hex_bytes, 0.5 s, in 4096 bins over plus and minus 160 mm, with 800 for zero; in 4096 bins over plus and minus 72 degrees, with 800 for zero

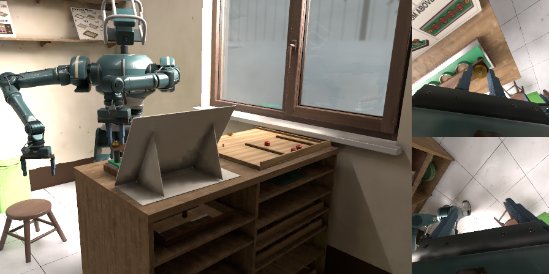R -749 561 1493, 0 100 0, -99 0 -14, 110. L -326 336 1241, 1 100 1, -100 1 5, 33. Base. Camera 1244, 0 25 97, 100 -2 0

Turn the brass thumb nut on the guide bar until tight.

800800800800800800000800800800800800800C36800800800
